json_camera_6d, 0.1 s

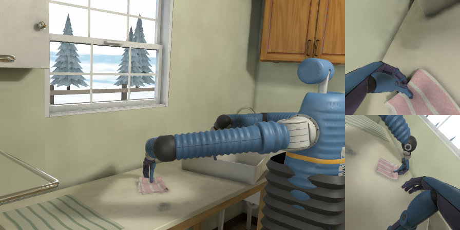R 177 242 1900, -5 99 16, -97 -9 21, 116, tips 15 -27 139, 23 111 142, 6 111 142, -11 112 138. L -125 378 1930, -1 100 2, 31 2 -95, 13, tips 15 -28 144, 23 -56 142, 6 -56 141, -11 -54 138. Camera 703, 5 -99 -16
{"right": {"position": [0.177, 0.242, 1.900], "rotation": [-0.220, 0.143, -0.965, -0.974, -0.087, 0.210], "gripper": 0.116, "thumb": [0.015, -0.027, 0.139], "index": [0.023, 0.111, 0.142], "middle": [0.006, 0.111, 0.142], "ring": [-0.011, 0.112, 0.138]}, "left": {"position": [-0.125, 0.378, 1.930], "rotation": [0.951, 0.006, 0.308, 0.308, 0.023, -0.951], "gripper": 0.013, "thumb": [0.015, -0.028, 0.144], "index": [0.023, -0.056, 0.142], "middle": [0.006, -0.056, 0.141], "ring": [-0.011, -0.054, 0.138]}}

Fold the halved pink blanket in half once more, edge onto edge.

{"right": {"position": [0.177, 0.242, 1.900], "rotation": [-0.220, 0.142, -0.965, -0.974, -0.087, 0.209], "gripper": 0.116, "thumb": [0.015, -0.026, 0.139], "index": [0.023, 0.111, 0.142], "middle": [0.006, 0.111, 0.142], "ring": [-0.011, 0.112, 0.137]}, "left": {"position": [-0.125, 0.381, 1.928], "rotation": [0.951, 0.006, 0.308, 0.308, 0.021, -0.951], "gripper": 0.000, "thumb": [0.017, -0.051, 0.142], "index": [0.021, -0.045, 0.138], "middle": [0.006, -0.051, 0.139], "ring": [-0.011, -0.051, 0.138]}}
